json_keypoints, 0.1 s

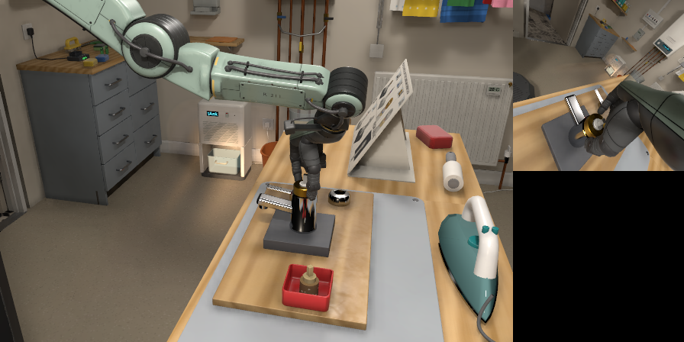R 680 -43 147, 0 0 -100, -20 98 0, 37, tips 19 17 149, 19 95 150, 8 53 90, -13 48 79. Base. Camera 521 -963 607, 6 91 -42, 100 -6 0
{"arm": {"points": [680.2, -42.8, 267.2, 686.1, -71.1, 147.2, 674.5, -15.0, 147.1], "thumb": [19.4, 17.4, 148.8], "index": [19.5, 94.8, 149.9], "middle": [8.1, 52.8, 89.9], "ring": [-13.3, 48.0, 79.5]}, "base": [0.0, 0.0, 0.000]}

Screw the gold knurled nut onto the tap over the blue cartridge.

{"arm": {"points": [681.1, -43.8, 266.9, 685.3, -69.0, 146.9, 675.5, -18.6, 146.9], "thumb": [19.4, 21.9, 148.8], "index": [19.4, 89.8, 149.9], "middle": [8.1, 52.9, 89.5], "ring": [-13.3, 48.4, 79.2]}, "base": [0.1, 0.0, 0.000]}
